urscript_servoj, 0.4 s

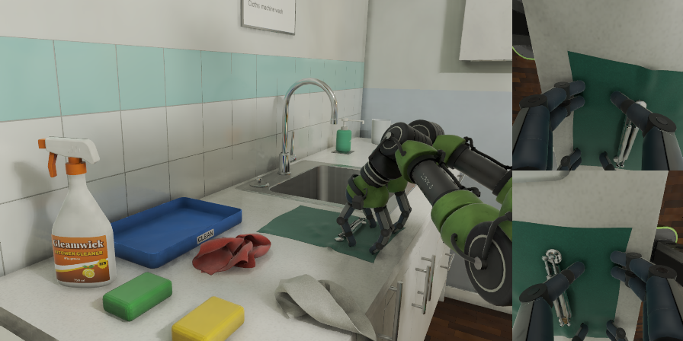R joints 13 -13 126 11 -75 165, 429 -280 17, 0 0 -100, -100 -6 0, 34, tips 0 -26 145, 12 25 146, -12 25 146. L joints -52 13 97 -30 -83 -133, 434 -141 17, 0 -1 -100, 100 -3 0, 33, tips 0 26 145, 12 -25 146, -12 -24 146. Torso joints 680. Base. Camera 186 687 381, 52 -82 -24, -84 -54 1
servoj([0.2221, -0.2198, 2.2042, 0.1841, -1.3070, 2.8730]) # right
rq_move(187) # right
set_thumb([0.000, -0.026, 0.145]) # right
set_index([0.012, 0.025, 0.146]) # right
set_middle([-0.012, 0.025, 0.146]) # right
servoj([-0.9028, 0.2322, 1.6992, -0.5158, -1.4541, -2.3284]) # left
rq_move(188) # left
set_thumb([0.000, 0.026, 0.145]) # left
set_index([0.012, -0.025, 0.146]) # left
set_middle([-0.012, -0.024, 0.146]) # left
set_torso([0.680])
set_base([0.000, 0.000, 0.0000])

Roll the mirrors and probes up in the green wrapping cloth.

servoj([0.2254, -0.2111, 2.1925, 0.1967, -1.3063, 2.8701]) # right
rq_move(200) # right
set_thumb([0.000, -0.022, 0.145]) # right
set_index([0.012, 0.022, 0.146]) # right
set_middle([-0.012, 0.023, 0.146]) # right
servoj([-0.8984, 0.2354, 1.6901, -0.5182, -1.4411, -2.3274]) # left
rq_move(233) # left
set_thumb([0.000, 0.009, 0.140]) # left
set_index([0.012, -0.011, 0.143]) # left
set_middle([-0.012, -0.012, 0.143]) # left
set_base([0.000, 0.000, -0.0003])
